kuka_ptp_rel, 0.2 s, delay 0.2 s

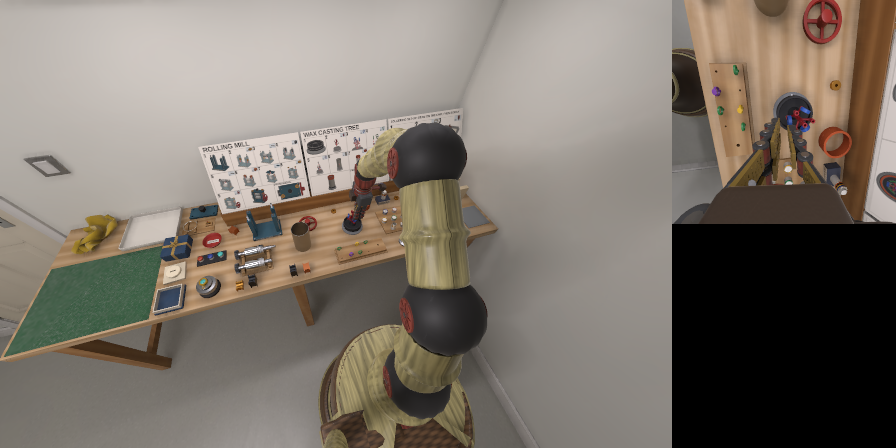R joints 12 18 27 91 2 37 -102, 636 -117 141, 14 -1 -99, 99 -2 14, 11. Torso joints 255. Camera 50 168 890, 59 -19 -79, -30 -95 0

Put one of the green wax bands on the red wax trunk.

PTP_REL {A1 1.04, A2 0.04, A3 1.37, A4 1.82, A5 -0.77, A6 -0.22, A7 -0.47}
GRIP(19.4)
